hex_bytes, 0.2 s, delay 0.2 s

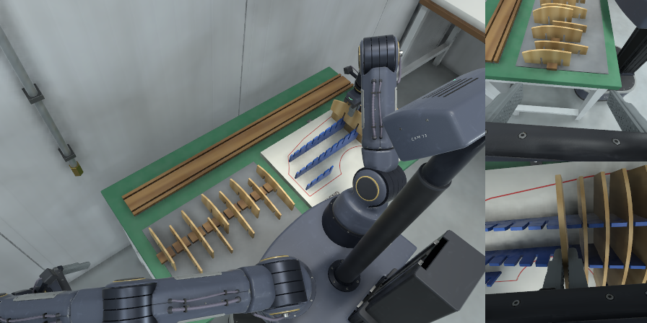R 477 1054 953, 0 100 -1, 79 1 61, 5. L -321 980 270, 61 64 46, 61 0 -79, 110. Base. Camera 1191, 5 83 56, 100 -5 0

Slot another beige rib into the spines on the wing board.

802800838800800800FFF800800800800800800000800800800
